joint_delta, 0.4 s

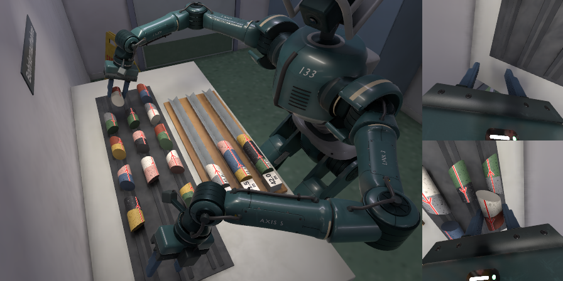R joints 100 55 -101 78 -93 68 -65, 606 -374 106, 38 0 -92, 92 0 38, 41. L joints 95 53 -93 85 77 -66 -55, 620 321 115, 49 -1 -87, -87 0 -49, 56. Torso joints 303. Base. Camera 623 591 732, -27 -66 -70, -92 39 -1

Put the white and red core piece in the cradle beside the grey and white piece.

R513442507596535611638490 L500501500501500500500500 B500500500
